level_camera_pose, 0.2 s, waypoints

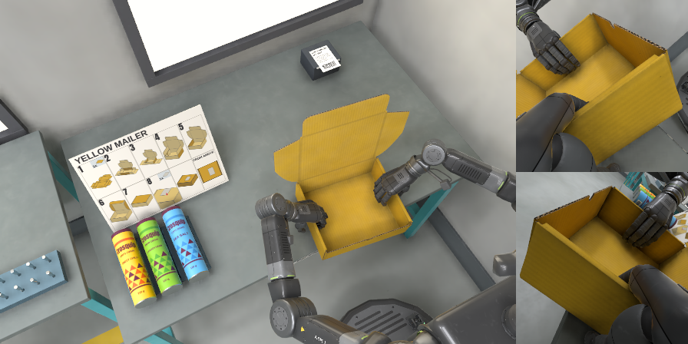R 383 1312 583, -7 99 -11, -92 -11 -39, 26, tips 15 25 125, 20 66 125, 4 66 126, -12 66 122, -28 68 109. L 121 1312 491, 12 99 -4, -96 10 -26, 40, tips 15 -20 124, 21 -75 125, 4 -74 125, -13 -75 122, -28 -77 109. Base. Camera 2112, -3 88 47, 100 4 0
R596828396493599489408489461026t500500500i500500500m500500500r500500500l500500500 L530828373512599496404510474040t500500500i500500500m500500500r500500500l500500500 B500500500

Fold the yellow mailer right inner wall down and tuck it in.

R596828396493599489408489462010t500510500i501492500m500491500r500492500l500493500 L530828373512599496404511474027t500494500i500508500m500508500r500509500l500508500 B500500501
